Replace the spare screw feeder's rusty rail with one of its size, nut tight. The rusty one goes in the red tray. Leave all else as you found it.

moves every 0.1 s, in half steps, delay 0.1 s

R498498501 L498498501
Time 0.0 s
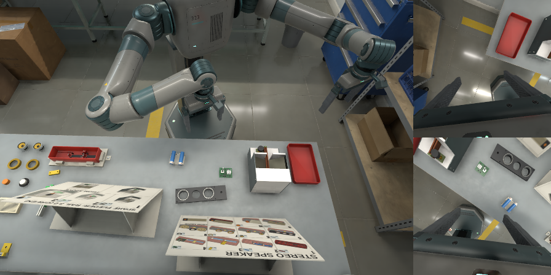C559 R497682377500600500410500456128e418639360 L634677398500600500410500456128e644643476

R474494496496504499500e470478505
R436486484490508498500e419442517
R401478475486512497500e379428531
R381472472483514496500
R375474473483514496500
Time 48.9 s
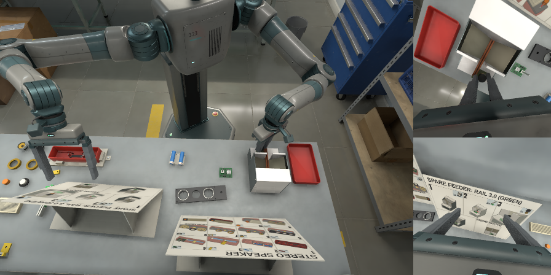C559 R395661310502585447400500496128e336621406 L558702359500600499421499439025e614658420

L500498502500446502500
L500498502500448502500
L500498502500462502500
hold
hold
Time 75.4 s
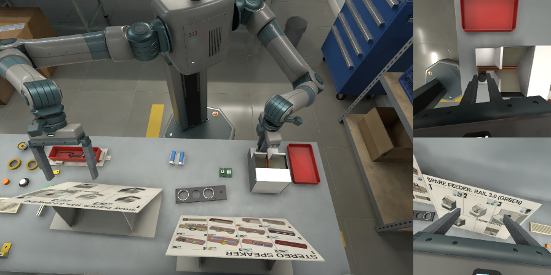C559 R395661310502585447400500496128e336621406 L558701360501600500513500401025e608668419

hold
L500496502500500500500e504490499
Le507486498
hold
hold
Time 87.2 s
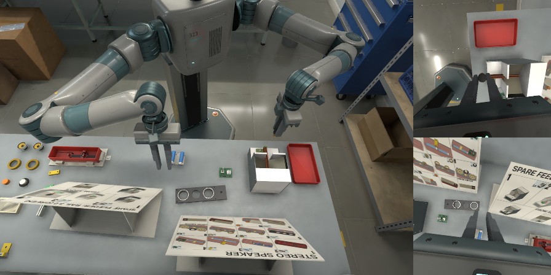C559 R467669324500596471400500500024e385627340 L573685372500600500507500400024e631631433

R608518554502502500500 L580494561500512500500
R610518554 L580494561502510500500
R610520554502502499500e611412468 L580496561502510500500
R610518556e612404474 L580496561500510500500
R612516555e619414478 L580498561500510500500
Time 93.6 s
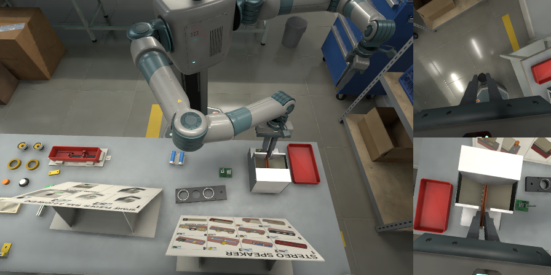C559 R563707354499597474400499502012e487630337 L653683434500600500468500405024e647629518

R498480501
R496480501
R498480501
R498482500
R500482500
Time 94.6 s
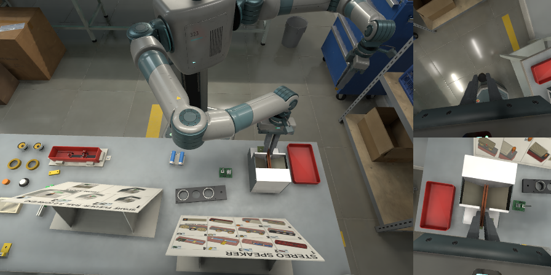C559 R564700354499597474400500502012e487626337 L653683434500600500468500405024e647629518

R498446516
R498442516
R499440514
R497440512
R504444509
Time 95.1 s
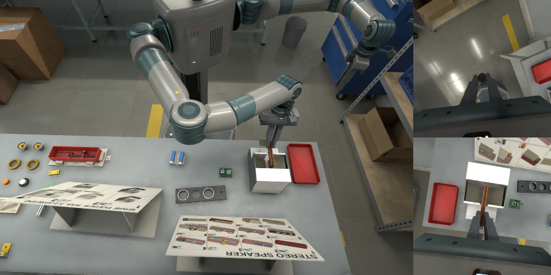C559 R564690357499597474400500502012e487620337 L653683434500600500468500405024e647629518

R532458510
R570472509
R598486510
R611488509
R611488509
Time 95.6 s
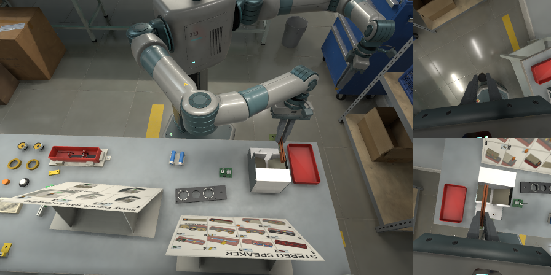C559 R575683359498597475400499502012e495616342 L653683434500600500468500405024e647629518

R605492508
R591512506
R577534505
R565552502
R561558503
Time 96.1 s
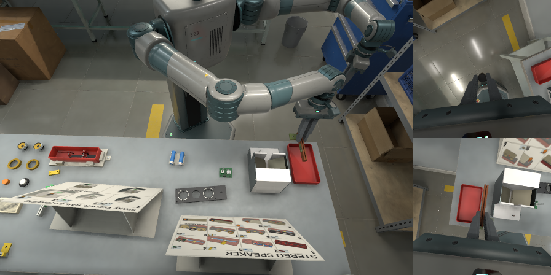C559 R595686360498597475400499502012e512617354 L653683434500600500468500405024e647629518

R559558502
R556560506
R543560502
R527562499
R513564497
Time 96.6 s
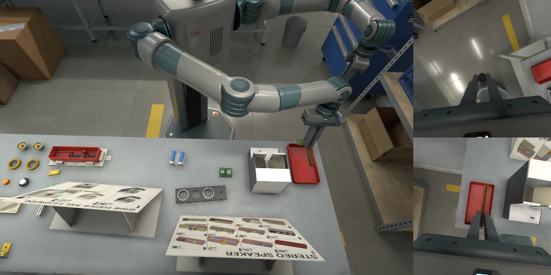C559 R606698361498597475400499502012e522625365 L654683434500600500468500405024e647629518

R506566500
R504568499
R502566499
R502566499
R502560499
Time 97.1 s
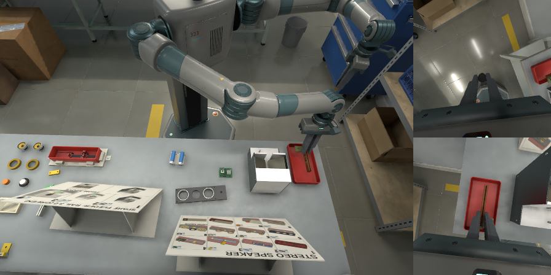C559 R608713360499597474400499502012e525634368 L653683434500600500468500405024e647629518

R500542498
R498522500
hold
hold
hold
hold
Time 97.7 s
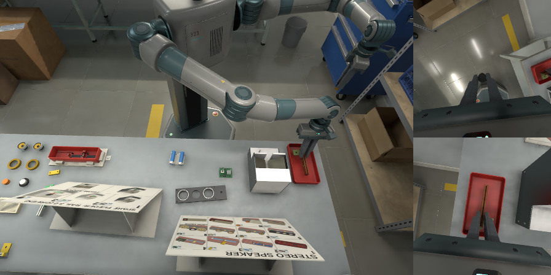C559 R609720360499597474400500502012e526639370 L653683434500600500468500405024e647629518

R498498501
R500500502
R500504502
R500506502
R500508502
R498506501
R498506501
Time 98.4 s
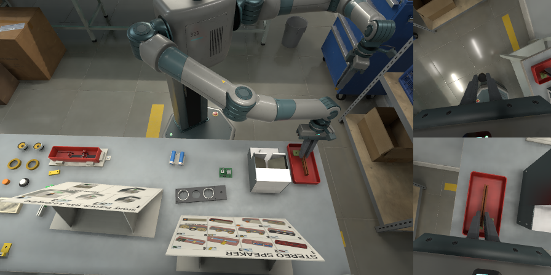C559 R609721360499597474400500502012e526640371 L653683434500600500468500405024e647629518

R496506501
R496506501
R496504501
R496504501
R498504501
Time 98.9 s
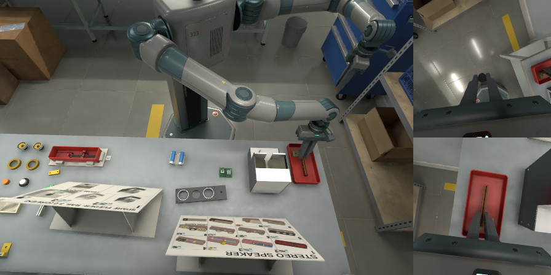C559 R609723360499597474400500502012e526641371 L653683434500600500468500405024e647629518

R496506501
R498496501
hold
hold
hold
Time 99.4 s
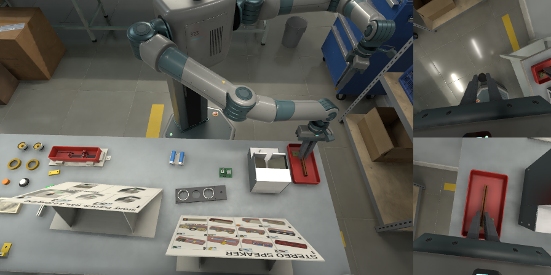C559 R609724360499597474400499502012e526641372 L653683434500600500468500405024e647629518

hold
hold
R496498501500500500518
hold
hold
hold
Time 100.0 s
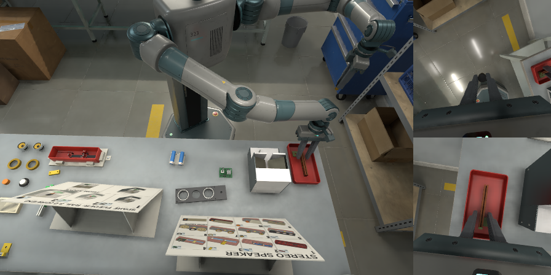C559 R609724360499597474400499502030e526641372 L653683434500600500468500405024e647629518

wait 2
R498496501
R498492501
R498486501
R498476501
R496466499
R496460499
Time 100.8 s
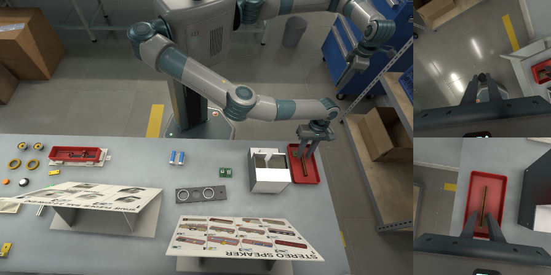C559 R610722360499597474400499502030e526640371 L653683434500600500468500405024e647629518

R494452500
R485436502
R477418502
R469406500
R467398502
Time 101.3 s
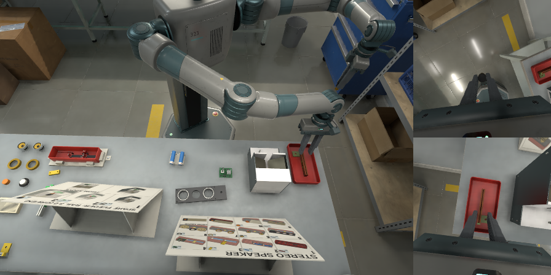C559 R608710360499597474400500502030e524634368 L654683434500600500468500405024e647629518

R462398503
R462406505500500500500
R470434503
R483464502
hold
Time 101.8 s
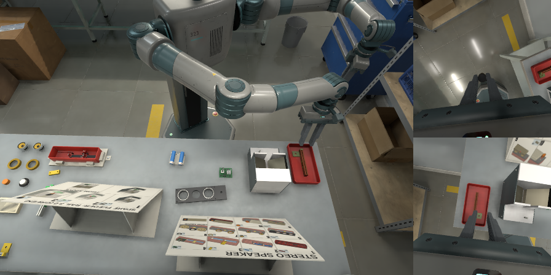C559 R601692360500596474400500502030e518622360 L653683434500600500468500405024e647629518

hold
hold
R489494501
R453482505
R414466507
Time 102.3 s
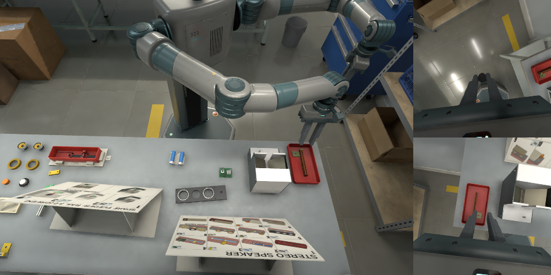C559 R601691361499597474400500502030e518621360 L654683434500600500468500405024e647629518

R382456510
R367452512
R365454513
R367458514
R370470498
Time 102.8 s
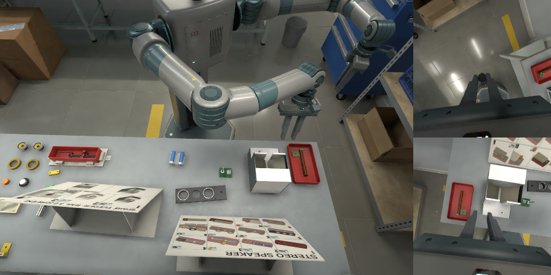C559 R578683362500596473400501502030e502615347 L653683434500600500468500405024e647629518

R371484478
R370494461
R367496454
R368496452
R370496453
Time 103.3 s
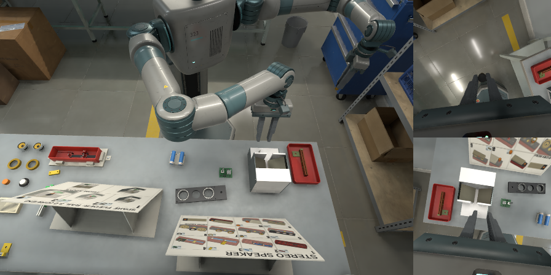C559 R552680357500596474400501502030e480612335 L653683434500600500468500405024e647629518

R371496453
R373496454
R373498454
R373500454
R373502454
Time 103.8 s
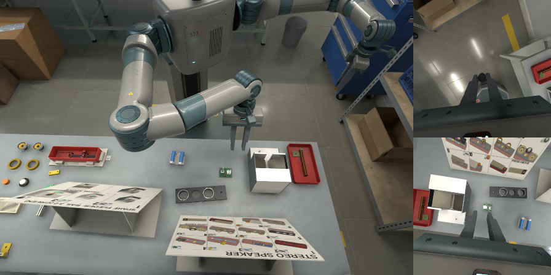C559 R527680347500597474400500502030e453612328 L653683434500600500468500405024e647629518

R373500454
R373500454500502500500
R373498454
R373498456
R375498456e360508533
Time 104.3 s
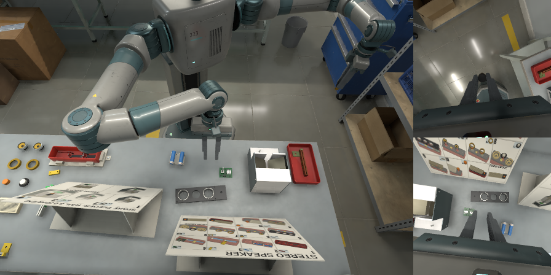C559 R502680337500597474400501503030e424615327 L653683434500600500468500405024e647629518

R375500454
R375500454
R376502452
R375502456
R370502467
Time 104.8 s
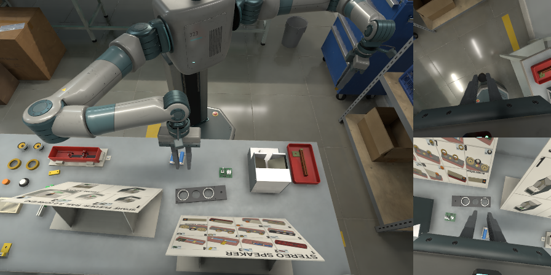C559 R477680327500597474400501503030e395618336 L653683434500600500468500405024e647629518

R366502483
R368502494500502500500
R370504498
R372506501
R372508501500502502500
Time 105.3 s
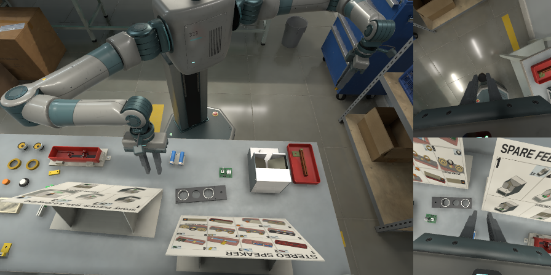C559 R451681324500597474400501503030e369622352 L653683434500600500468500405024e647629518

R370506502
R369502504
R369500506
R366500508e431520619
R368502510500502500500e438524616 Le499506496
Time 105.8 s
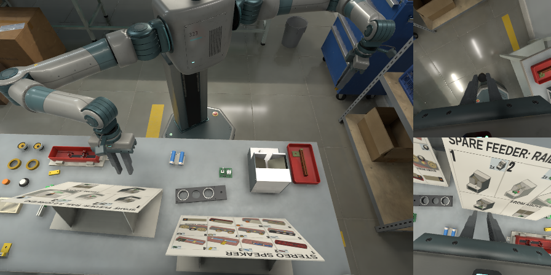C559 R424682324500597474400501504030e349626375 L653683434500600500468500405024e647629518

R370504511e446524616
R372504509e456522609
R370504507500502502500e464520602
R370506502e470520596
R368506500500502502500e476518589
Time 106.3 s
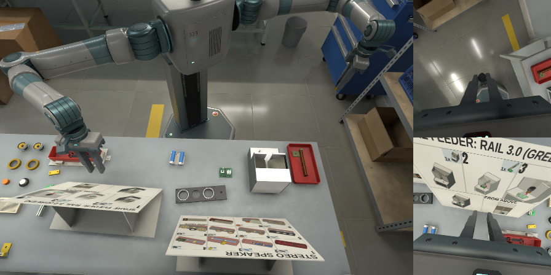C559 R398683325500597474400501505030e338631399 L653683434500600500468500405024e647629518

R369508498e482516578
R369504498e486514571
R368504500500502502500e491512562
R366504501
R363506503
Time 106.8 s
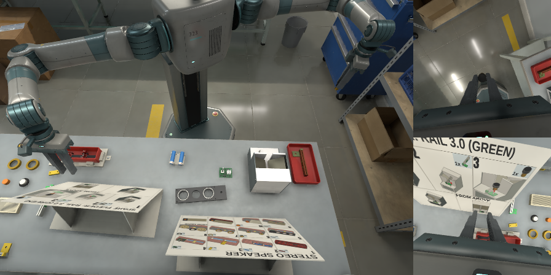C559 R371685324499597474400501505030e334634415 L653683434500600500468500405024e647629517

R367510504e495506546
R389524499500502502500e497506528
R417542494e499508512
R437556486500504502500e500512506
R446562484
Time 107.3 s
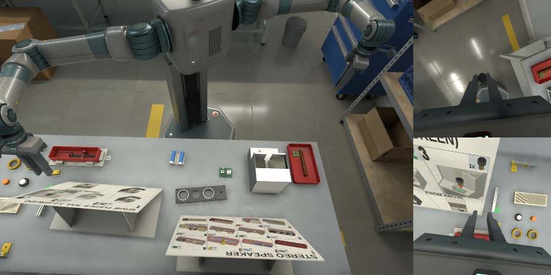C559 R348690323499597475400501506030e333635423 L653683434500600500468500405024e647629517

R450562485
R450562487
R452562488
R452558486498502500500e502514490
R465542491
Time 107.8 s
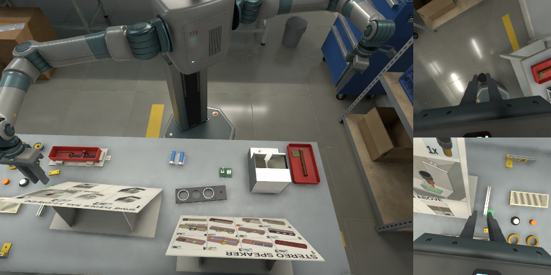C559 R338703320498597475400500507030e333637422 L653683434500600500468500405024e647629517

hold
hold
hold
hold
hold
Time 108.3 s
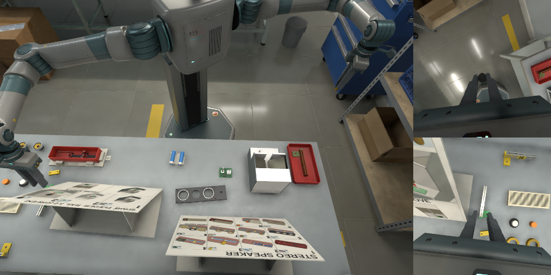C559 R334707319499597474400501508030e333638421 L653683434500600500468500405024e647629517

hold
hold
R501498502
hold
hold
R501498502
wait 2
R500516494
R499534487
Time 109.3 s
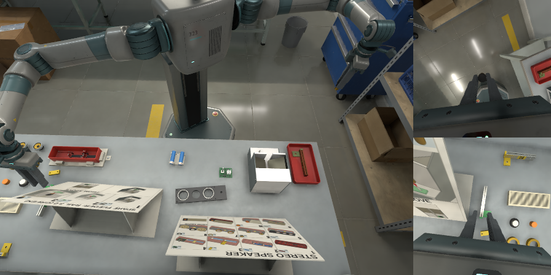C559 R335707319498597474400501508030e333638422 L653683434500600500468500405024e647629517

R499550481
R499554479
R500548485e503508478
R500538494e503512488
R500530500
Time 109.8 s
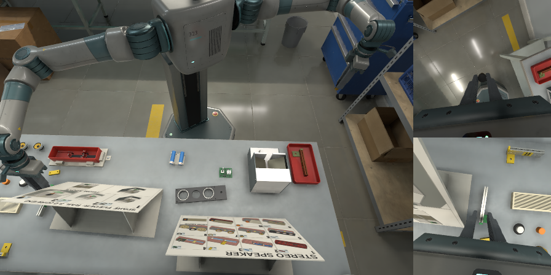C559 R335717315499597474400501508030e334639417 L653683434500600500468500405024e647629517

R500528502
R500530502
R500528500
R500518500
R500508502
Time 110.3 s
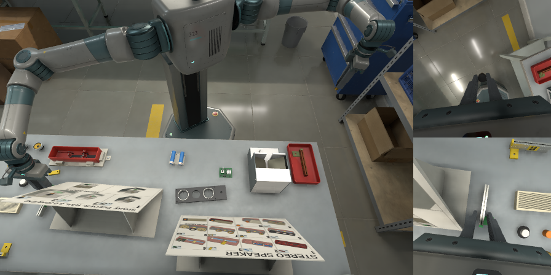C559 R335723315498597474400501508030e334640416 L653683434500600500468500405024e647629517

hold
hold
R501498502500502500470
hold
R501500502
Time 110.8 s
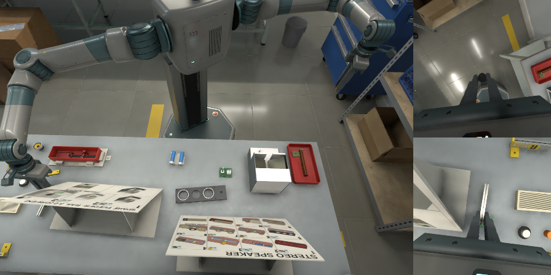C559 R334724315498597474400501509012e334640416 L653683434500600500468500405024e647629517

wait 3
R500490502 L496498493500504500500
R501480504 L490498483500510500500
R500464506 L486500474500514500500
R500452506e498496510 L486502472500516500500
R500446510e498500516 L486502472500516500500
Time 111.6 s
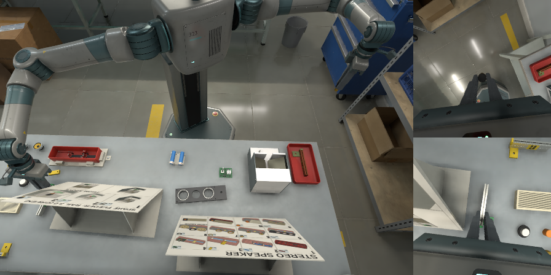C559 R335722316498597474400501509012e334639416 L652683431500600500464500407024e648629515

R501444511 L488502472500516500500
R501444511 L488500472498516500500
R501442513 L488502472498514500500
R501428521500498500500e497494522 L488502472498516500500
R503412530 L487502470500516500500
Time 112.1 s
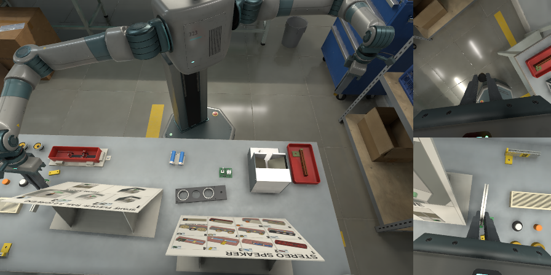C559 R335711317498597474400501509012e334638419 L650683425500600500454500411024e649630509

R507398539 L487502470500516500500
R508392541500498500500e496484534 L486502472500514500500
R508390543500496500500e497486530 L488502472500514500500
R513394538e497484520 L488504472500516500500
R545408528e498486508 L487502470500516500500e501500469
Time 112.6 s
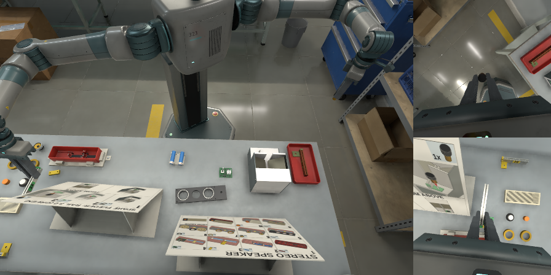C559 R336692324498597474400500508012e333636426 L647684419500600500445500417024e650631502

R581424516e500488492 L486504472500516500500
R612438507e502490476 L487502470498514500500
R622448506e502488468 L489504470498516500500e501506465
R627464503e502488459 L489506470498516500500e500508467
R630480502e504490450 L488504472500516500500
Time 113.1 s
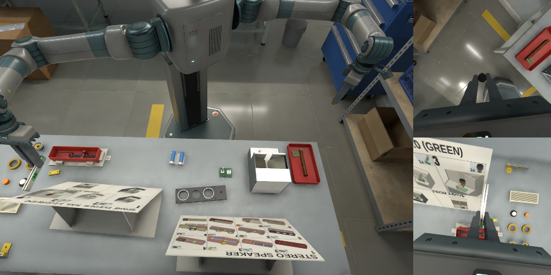C559 R351677327498597474400500507012e333633425 L644685412500600500436500423024e650631496

R638490500e507488440 L486500472500514500500
R643494499500498498500e509488430 L487500470500514500500
R643496499e511488424 L487502470500516500500
R639496498e515488415 L489502470500516500500
R635498497e521486408 L489500470500516500500
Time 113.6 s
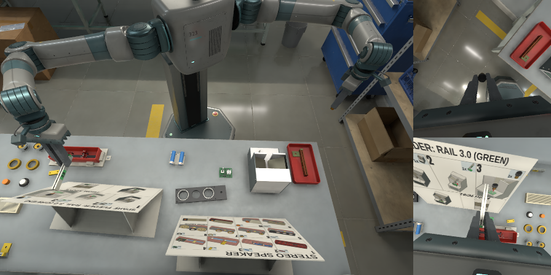C559 R378674327498597474400500506012e334631413 L642686406500600500428500431024e650632489

R631500496498498500500e526486403 L487500470498516500500
R631502496e532484397 L487500470498516500500
R633504494e541484387 L488502472498516500500
R637502495500498498500 L490502473500514500500
R641498496 L489502470500514500500
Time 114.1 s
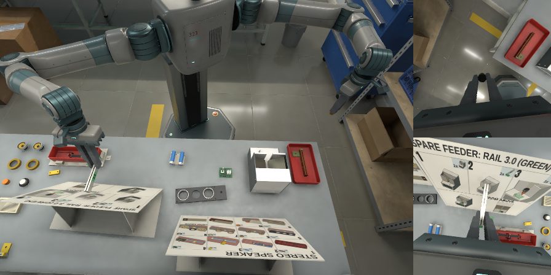C559 R405675326498596474400500506012e340628393 L639686399500600500421500439024e649632483

R639494496500498498500 L489504470500516500500
R638492493 L489504470500516500500
R639494496 L488504472500516500500
R642494501500498500500e604480373 L486502472500514500500
R644496503e616478376 L486500472498514500500
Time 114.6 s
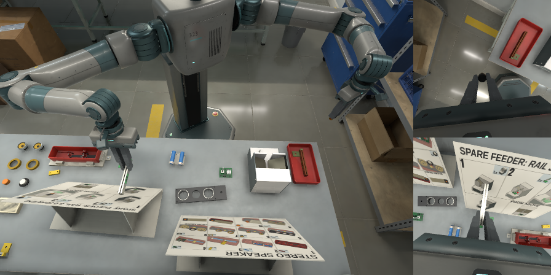C559 R433675324499597474400500505012e354624367 L637687393500600500414500448024e648633476

R644492503498496500500e621476386 L486500472498516500500
R643490499 L486500472498516500500
R639488498 L484500473500516502500
R633488513 L485500471500516500500
R630492533 L485500471500516500500
